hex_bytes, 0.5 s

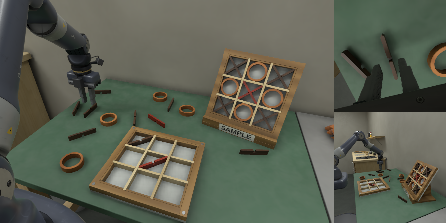R -306 449 721, 0 100 -1, 96 0 -27, 28. Base. Camera 506, 1 57 82, 100 -2 0

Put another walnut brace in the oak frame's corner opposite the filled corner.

7FE7F79D6800800800BE6800800800
